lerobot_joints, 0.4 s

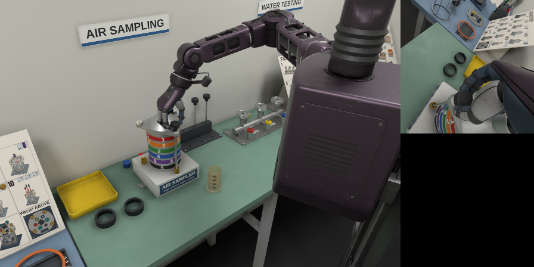R joints 100 56 -110 108 97 -51 -14, 466 -166 1027, -8 -16 -98, 47 87 -18, 22, tips 13 22 104, 20 57 105, 6 57 105, -8 33 49, -18 34 44. Torso joints 743. Base. Camera 47 477 1487, 39 -75 -54, -88 -47 1
{"j1.pos": 100.0, "j2.pos": 56.1, "j3.pos": -110.3, "j4.pos": 108.0, "j5.pos": 97.4, "j6.pos": -51.0, "j7.pos": -13.8, "grip.pos": 28, "thumb_x.pos": 12.8, "thumb_y.pos": 21.8, "thumb_z.pos": 104.5, "index_x.pos": 20.0, "index_y.pos": 56.5, "index_z.pos": 105.2, "middle_x.pos": 5.6, "middle_y.pos": 57.2, "middle_z.pos": 105.1, "ring_x.pos": -7.8, "ring_y.pos": 33.5, "ring_z.pos": 48.5, "little_x.pos": -17.8, "little_y.pos": 33.8, "little_z.pos": 43.8, "t1.pos": 743.4, "forward.pos": 0.0, "left.pos": 0.0, "turn_left.pos": 0.0}

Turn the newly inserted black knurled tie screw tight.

{"j1.pos": 99.9, "j2.pos": 55.2, "j3.pos": -110.0, "j4.pos": 119.9, "j5.pos": 64.2, "j6.pos": -63.9, "j7.pos": 64.3, "grip.pos": 10, "thumb_x.pos": 12.8, "thumb_y.pos": 25.6, "thumb_z.pos": 103.5, "index_x.pos": 19.8, "index_y.pos": 54.8, "index_z.pos": 104.5, "middle_x.pos": 5.7, "middle_y.pos": 55.3, "middle_z.pos": 104.1, "ring_x.pos": -8.8, "ring_y.pos": 35.0, "ring_z.pos": 47.9, "little_x.pos": -17.6, "little_y.pos": 33.9, "little_z.pos": 43.6, "t1.pos": 743.3, "forward.pos": 0.1, "left.pos": 0.0, "turn_left.pos": 0.0}
